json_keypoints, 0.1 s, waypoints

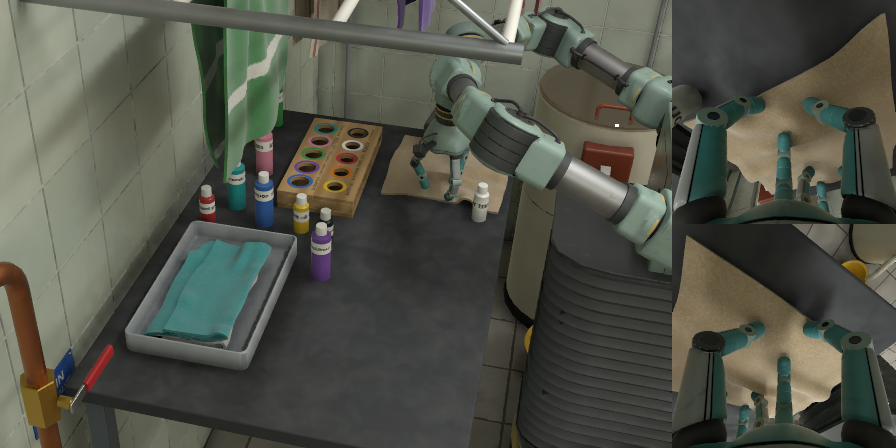R 497 -190 17, 0 0 -100, -100 -1 0, 50, tips 0 -33 147, 29 17 146, -29 17 146. L 498 -37 17, 0 0 -100, 100 1 0, 50, tips 0 33 147, 29 -16 146, -29 -17 147. Base. Camera 341 1556 1027, 19 -80 -57, -97 -25 3
{"right": {"points": [496.9, -190.2, 136.7, 532.4, -189.9, 16.8, 462.4, -190.5, 16.6], "thumb": [0.0, -32.9, 146.5], "index": [28.5, 16.6, 146.1], "middle": [-28.5, 16.6, 146.0]}, "left": {"points": [497.4, -37.3, 137.1, 533.0, -36.9, 17.3, 462.8, -37.7, 17.0], "thumb": [0.0, 33.3, 146.8], "index": [28.5, -16.1, 146.3], "middle": [-28.9, -16.5, 146.6]}, "base": [0.0, 0.0, 0.000]}

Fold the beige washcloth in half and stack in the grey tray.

{"right": {"points": [497.4, -189.8, 131.1, 529.8, -189.7, 11.1, 465.2, -190.3, 11.1], "thumb": [0.0, -29.9, 145.5], "index": [24.4, 14.6, 145.2], "middle": [-24.6, 14.6, 145.2]}, "left": {"points": [496.6, -36.7, 132.3, 530.2, -36.5, 12.7, 466.1, -37.1, 11.9], "thumb": [0.0, 29.1, 145.8], "index": [24.4, -14.4, 145.4], "middle": [-24.9, -13.7, 145.7]}, "base": [-0.1, -0.2, 0.000]}
